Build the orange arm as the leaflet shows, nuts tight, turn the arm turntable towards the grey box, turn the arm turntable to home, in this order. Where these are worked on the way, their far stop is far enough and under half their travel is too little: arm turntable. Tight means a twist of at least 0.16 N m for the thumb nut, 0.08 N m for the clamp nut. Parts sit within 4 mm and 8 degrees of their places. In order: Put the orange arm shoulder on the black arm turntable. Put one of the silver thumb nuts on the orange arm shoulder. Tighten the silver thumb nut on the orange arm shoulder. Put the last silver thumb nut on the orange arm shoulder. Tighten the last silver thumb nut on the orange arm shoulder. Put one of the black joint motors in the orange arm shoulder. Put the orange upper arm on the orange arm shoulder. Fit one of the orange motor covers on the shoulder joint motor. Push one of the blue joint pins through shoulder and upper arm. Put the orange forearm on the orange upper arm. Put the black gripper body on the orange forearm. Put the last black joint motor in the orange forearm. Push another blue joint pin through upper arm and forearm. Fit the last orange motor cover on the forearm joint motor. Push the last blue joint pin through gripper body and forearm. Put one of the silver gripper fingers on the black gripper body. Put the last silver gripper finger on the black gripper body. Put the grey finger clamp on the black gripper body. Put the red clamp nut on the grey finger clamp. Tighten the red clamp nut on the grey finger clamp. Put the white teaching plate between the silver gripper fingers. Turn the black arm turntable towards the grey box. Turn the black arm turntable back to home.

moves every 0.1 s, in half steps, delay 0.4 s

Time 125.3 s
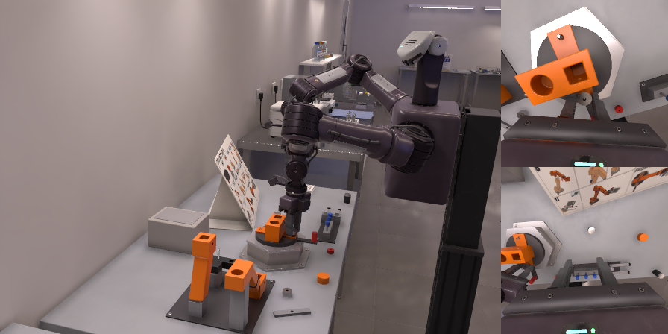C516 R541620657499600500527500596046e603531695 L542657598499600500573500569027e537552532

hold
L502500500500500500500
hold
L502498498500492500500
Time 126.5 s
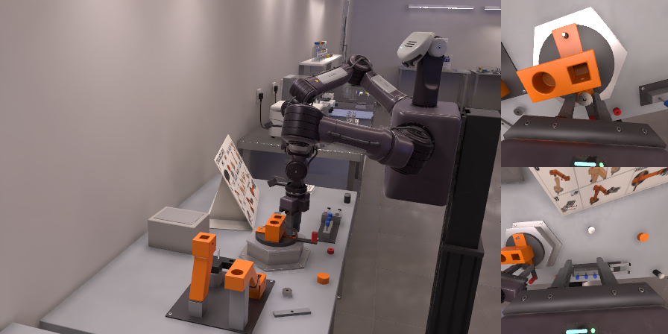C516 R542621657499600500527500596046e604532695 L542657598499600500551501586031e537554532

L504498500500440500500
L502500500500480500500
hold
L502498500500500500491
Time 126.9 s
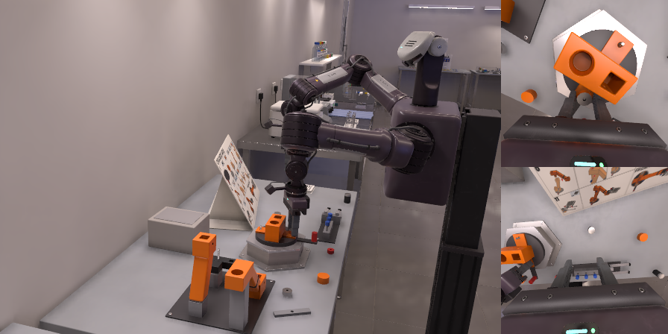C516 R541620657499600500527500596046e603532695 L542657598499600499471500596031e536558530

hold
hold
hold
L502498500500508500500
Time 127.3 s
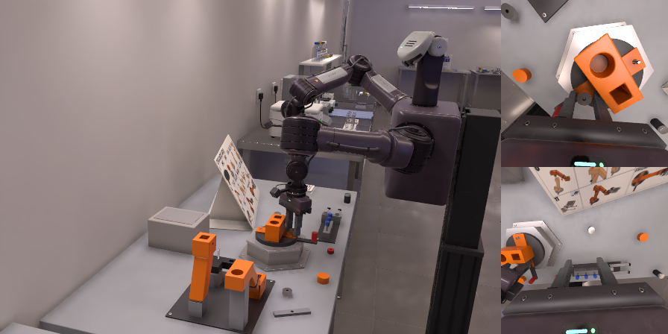C516 R542621657499600500527500596046e603532695 L542657598499600499446500584031e536560530

L502498500500546500500
L502498500500588500500e502482506
L502498500500606500500e501478510
L502498500500608500500e501482508
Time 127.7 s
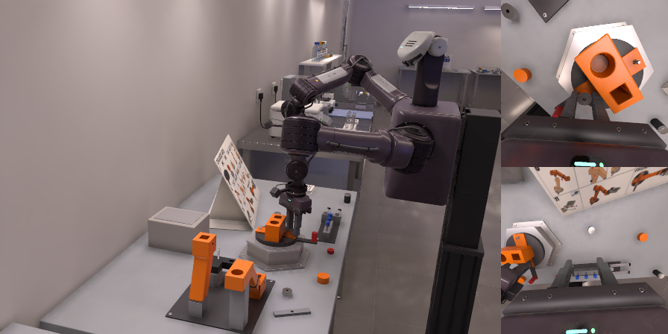C516 R542620657499600500527500596046e603532695 L542657598500600499447500585026e536560530

L502498500500608500494e503482510
L504498498500608500500e503482510
L502498498498608500500e503482512
L502498498498602500504e503482512
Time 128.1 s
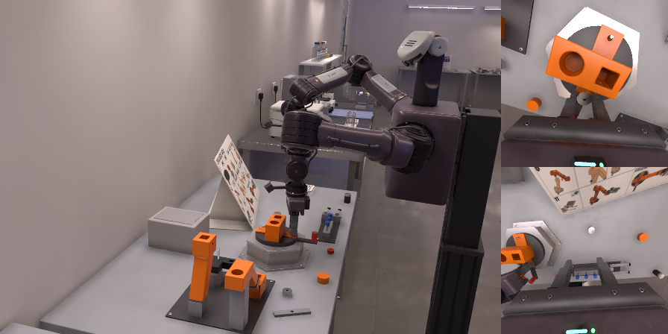C516 R541620657499600500527500596046e603531695 L542657598499600500509500600026e537557531

L502498498500562500500
L502498498500522500500
hold
L502500500500492500500
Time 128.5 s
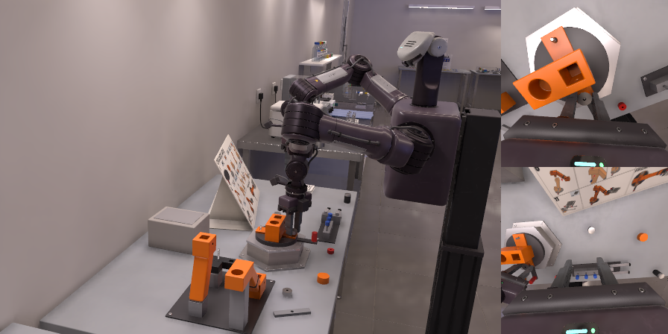C516 R542621657499600500527500596046e603532695 L542657598499600500579500561026e537552532

L502500500500452502500
L502498500500412502500
L502498500500396500500
L502500498500394500500e496516496
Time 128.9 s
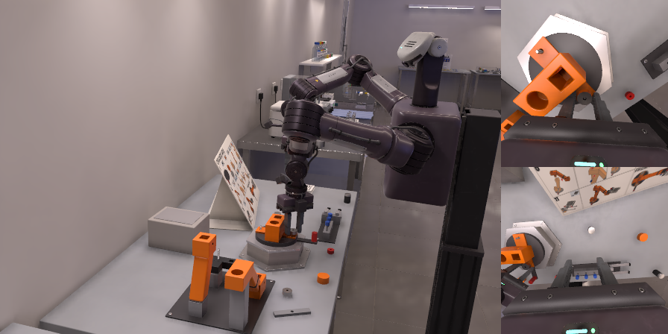C516 R541620657499600500527500596046e604532695 L542657598500600500589500546032e538551533

L502500498500394500500e498514498
L502498500502394500500e498516496
L502498500500392500500
L502498500500400500500
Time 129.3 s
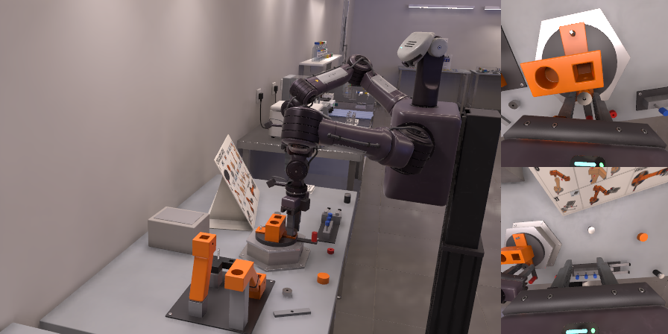C516 R542620657499600500527500596046e604532695 L542657598499600500542501591032e537555532

L502500500500440500500
L502500498500480500500
L502498500
L504498500500502500491
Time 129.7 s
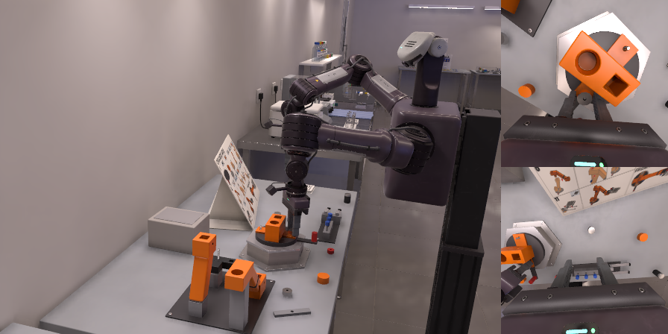C516 R542620657499600500527500596046e604532695 L542657598500600500462500592032e537558530

hold
L502498500
hold
hold
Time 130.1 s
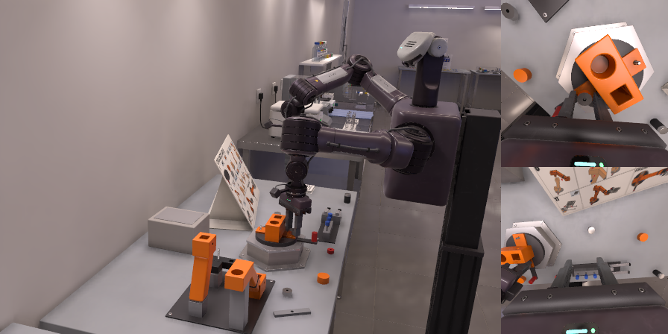C516 R541621657499600500527500596046e603532695 L542657598500600500446500584032e536560529

hold
L502498500500508502500
L502498500500546502496
L502498500500586500500e501484508
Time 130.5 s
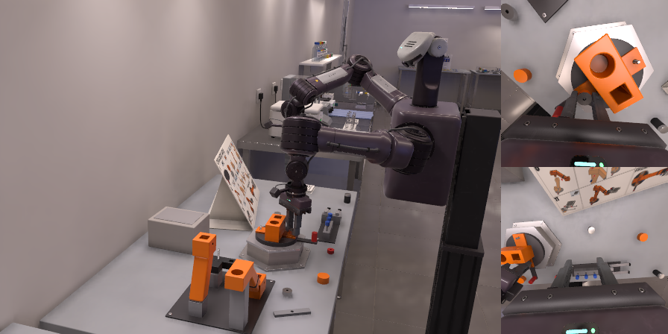C516 R541620657499600500527500596046e604532695 L542657598500600500447500585026e536560530

L502500500500604500500e501478508
L502500500500608500500e501480510
L500498498498608500500
L502498498498608500500
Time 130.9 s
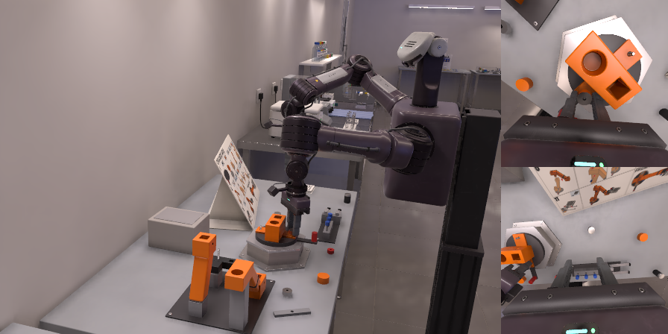C516 R541620657499600500527500596046e603532695 L542657598499600499468500595027e536559530

L502498500498608500500
L502498498498600500503e503480514
L502498498500562500500
hold
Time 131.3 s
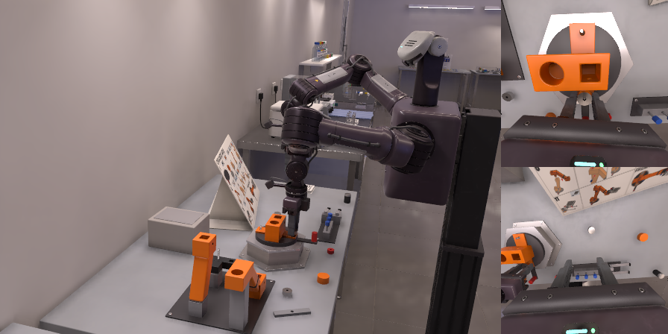C516 R541621657499600500527500596046e603531695 L542657598499600500548500588028e537555531

L500498498500504502500
hold
hold
hold
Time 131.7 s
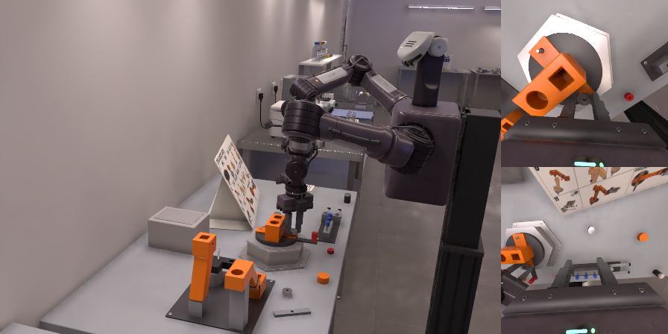C516 R542621657499600500527500596046e603532695 L542657598500600500589500547031e538551533

L504500500500454500500
L504500500500408500500
L502498500500394500500e496518496
L500498498500392500500e496516496
L502498498500392500500e496518494
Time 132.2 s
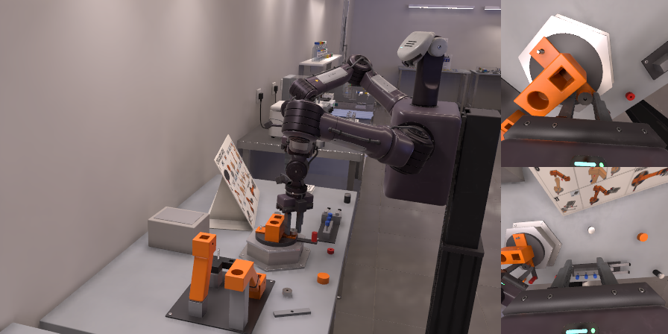C516 R541620657499600500527500596046e603532695 L542657598499600500589501546031e538551533

L504500500502394500500e498518496
L504500500500394500500
L502498500500400500500
L502498500500438500500
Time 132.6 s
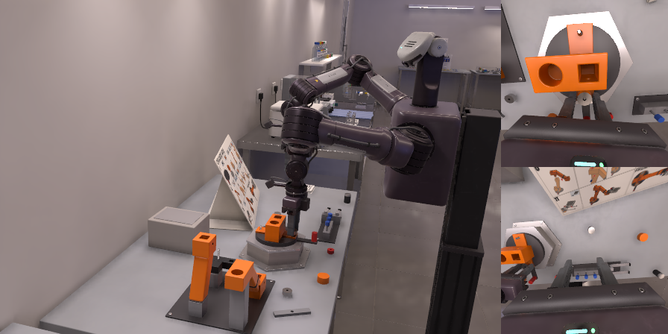C516 R541620657499600500527500596046e603532695 L542657598499600499532501595031e537555531

hold
hold
L502500500500500502492
hold
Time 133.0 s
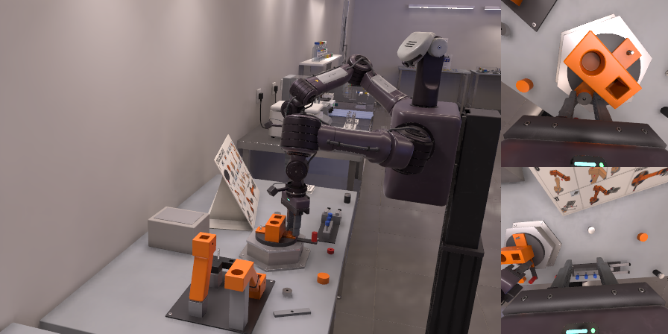C516 R542620657499600500527500596046e604532695 L542657598500600500454500589031e537559530

L502498500
hold
hold
hold
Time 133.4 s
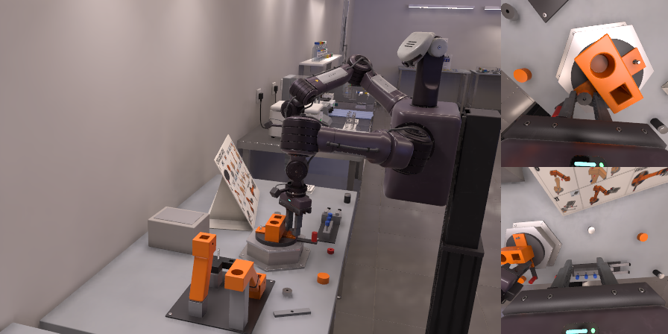C516 R541620657499600500527500596046e604532695 L542657598499600499446500584031e536560530

L502498500500508500500
L502498500500546500496
L502498500500588500500e501484508
L502498500500606500500e501478510
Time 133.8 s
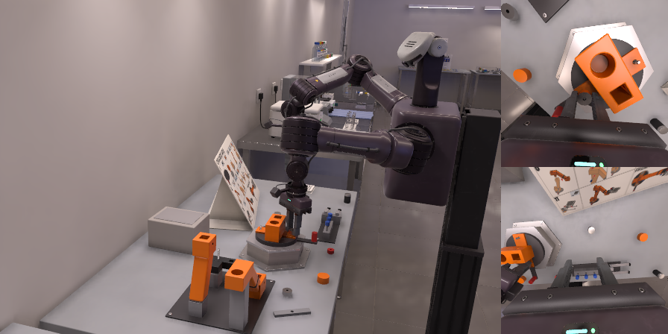C516 R541620657499600500527500596046e603532695 L542657598499600499446500584026e536560530

L502498500498608500500e501480510
L502500500500608500500e501482508
L502498500500608500500e503482508
L502498500500608500500e503482510
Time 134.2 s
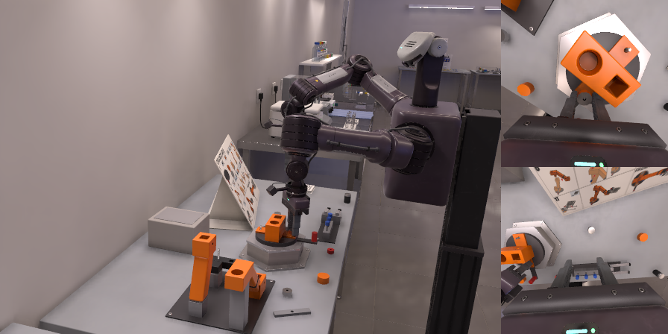C516 R541620657499600500527500596046e603532695 L542657598499600500478500598028e537558530

L502498498500600500504e503484508
L502498500500562500500
hold
hold
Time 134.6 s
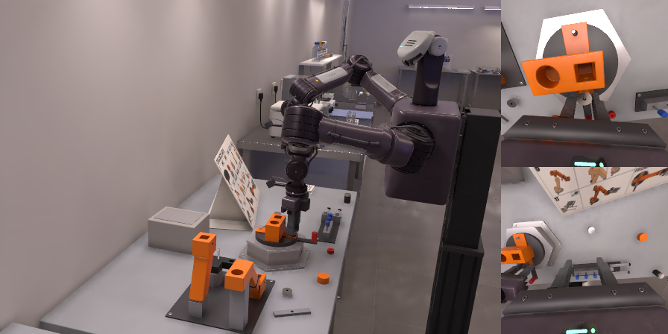C516 R541621657499600500527500596046e603532695 L542657598499600500557501582028e537553532

hold
hold
L502500498500494500500
L502500498500456500500
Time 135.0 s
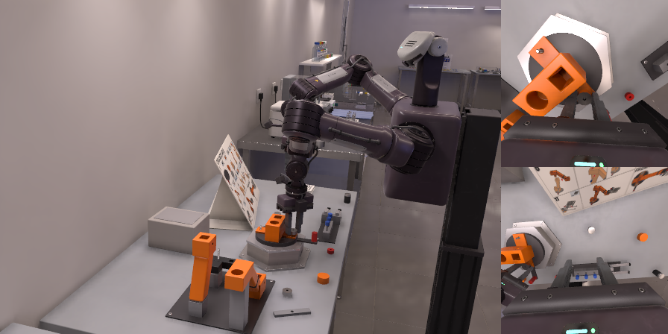C516 R541620657499600500527500596046e603532695 L542657598499600500588500547026e538551533

L502498500500414500500
L502498500500396500500
L502500498500392500500e496518496
L502500498500392500500e498514498
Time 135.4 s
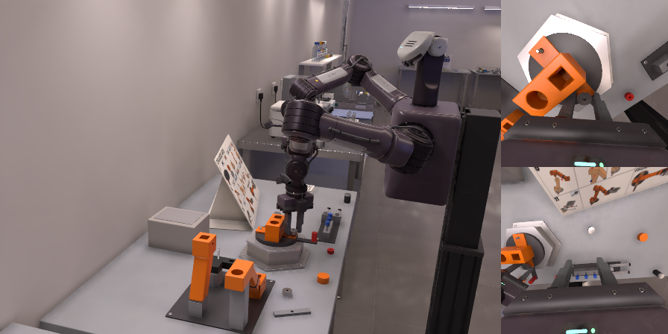C516 R542620657499600500527500596046e603532695 L542657598499600500588500548032e538551533

L502498500500394502500
L502498500500394502500
L502498500500400500500
L502500500500438500500
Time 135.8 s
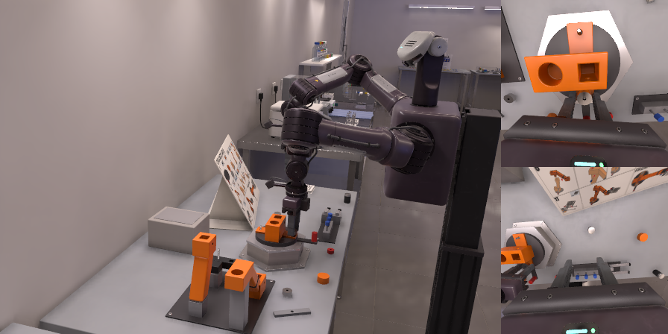C516 R541620657499600500527500596046e603531695 L542657598500600500532500595032e537555531

L502500500500480500500
hold
L502498498500500500491
hold
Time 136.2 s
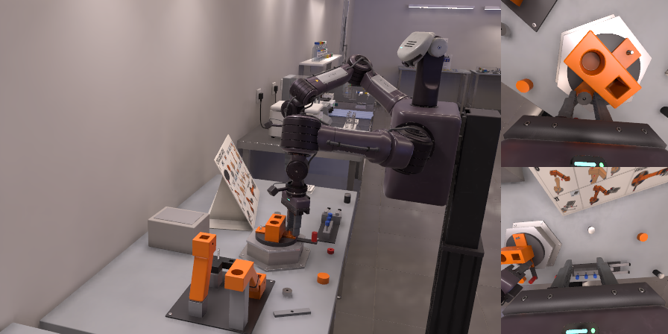C516 R542620657499600500527500596046e604532695 L542657598499600499454500589032e536560530

L502498500
hold
L502498500500508500500
L502498500500548500496e500488506
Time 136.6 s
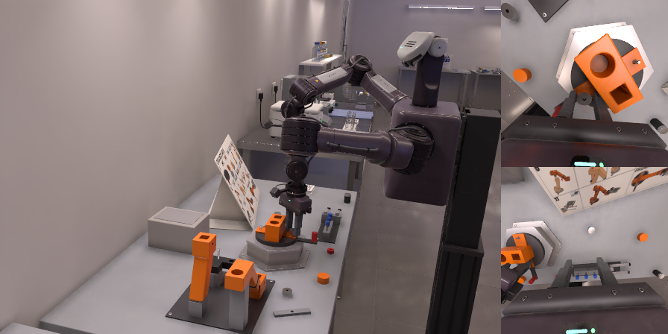C516 R541620657499600500527500596046e604532695 L542657598500600499446500584032e536560530

L502498500500588500500e501480508
L504498500500606500500e501480510
L502498500500608500500e501484508
L502498500498608500500e501482510
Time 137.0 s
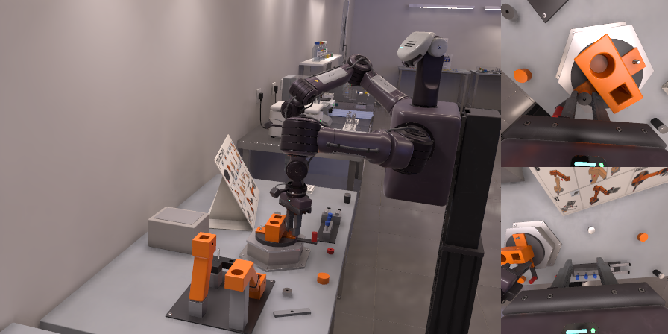C516 R541620657499600500527500596046e603532695 L542657598500600499448500585026e536560530

L502498500500608500500e503482510
L502498500500608500500e503482508
L502498500500600500504e503484508
L502498498500562500500e502490506
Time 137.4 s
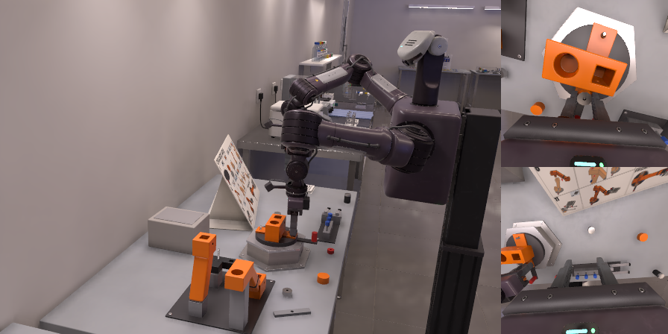C516 R541620657499600500527500596046e603531695 L542657598499600500519500598026e537556531

L502498500500522500500
hold
hold
hold
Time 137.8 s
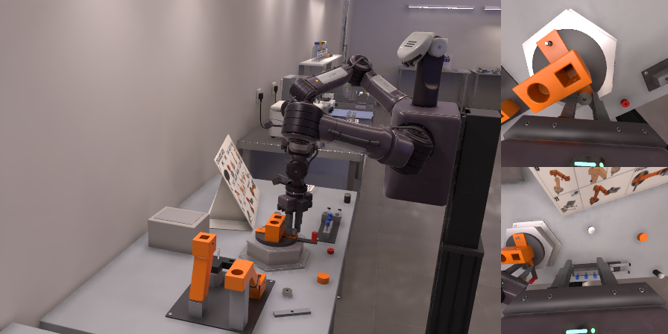C516 R542621657499600500527500596046e604532695 L542657598499600500584501555026e538552533

L502498498500454500500
L502498498500408500500
L502500500500394500500
L502500500500394502500e496516498
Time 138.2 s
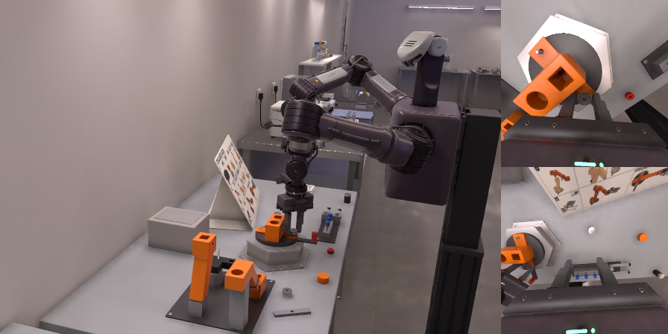C516 R541621657499600500527500596046e603532695 L542657598499600500589500546032e538551533

L502500500500394502500e496514498
L502498500500392500500e496518496
L502500498500392500500e498518496
L502500498500402500500e498516496
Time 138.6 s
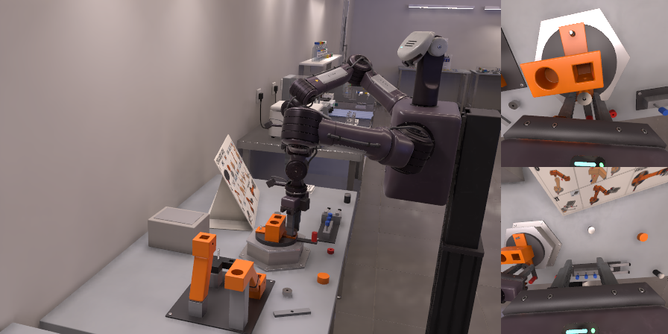C516 R541620657499600500527500596046e603532695 L542657598500600500542500591032e537555531

L504498500500440500500
L502498500500480500500
hold
L502498500500500500468
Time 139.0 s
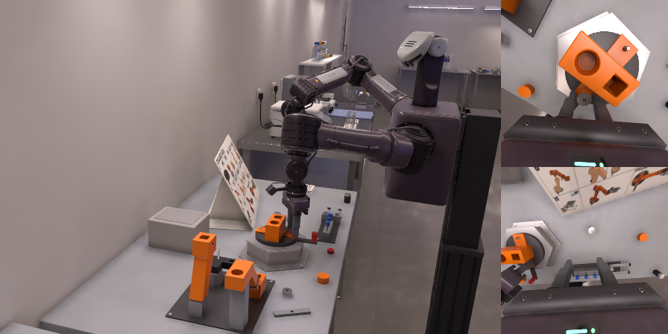C516 R542621657499600500527500596046e603532695 L542657598499600499462500593032e537558530

hold
hold
hold
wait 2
L502498500500504502500
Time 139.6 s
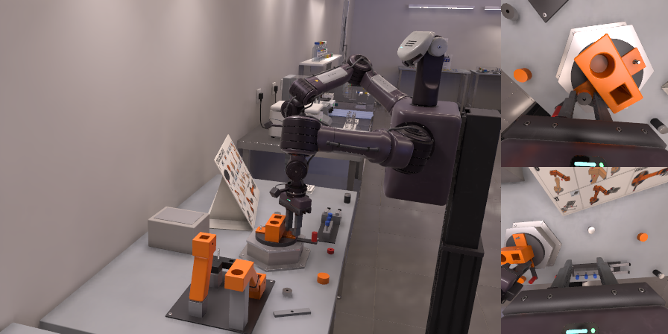C516 R541621657499600500527500596046e603532695 L542657598500600499446501584032e536560530

L502498500500518502500
L502498500500534500500
L502498500500542500500
L502500500500544500500
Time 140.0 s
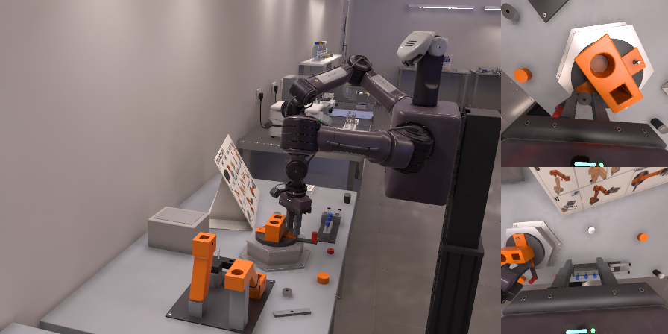C516 R542620657499600500527500596046e603532695 L542657598500600499446501584025e536560530

L502500500500544500500
L502500500500542500500
L502498500500542500500e502488504
L502498500500542500500
